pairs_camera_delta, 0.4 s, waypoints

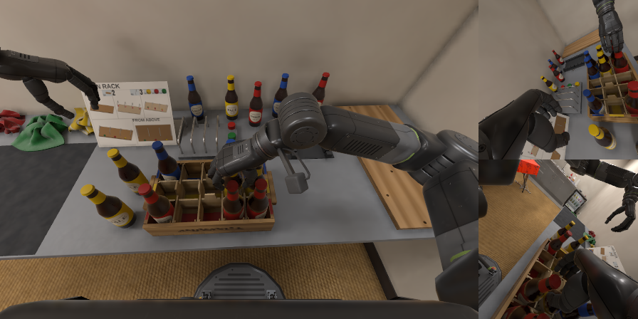R -14 60 451, -5 57 82, -100 -1 -6, 42, tips 15 18 124, 22 75 126, 4 75 126, -13 75 121, -28 78 110. L -379 -122 446, 7 57 82, -82 50 -28, 40, tips 15 -19 125, 21 -74 125, 4 -74 126, -13 -75 122, -28 -76 110. Base. Head 0 52. Camera 1423, 0 -61 -79

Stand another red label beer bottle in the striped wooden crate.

R: position x=+1 y=-30 z=-28 rotation rx=+0.0 ry=+0.4 rz=+0.4 grip=+1 thumb thumb_x=+0 thumb_y=+0 thumb_z=+0 index index_x=+0 index_y=+0 index_z=+0 middle middle_x=+0 middle_y=+0 middle_z=+0 ring ring_x=+0 ring_y=+0 ring_z=+0 little little_x=+0 little_y=+0 little_z=+0 | L: position x=+0 y=+0 z=+0 grip=+1 thumb thumb_x=+0 thumb_y=+0 thumb_z=+0 middle middle_x=+0 middle_y=+0 middle_z=+0 ring ring_x=+0 ring_y=+0 ring_z=+0 little little_x=+0 little_y=+1 little_z=+0 | base forward=+0 left=+0 turn_left=+0.0 | head pan=-0.1 tilt=+0.0
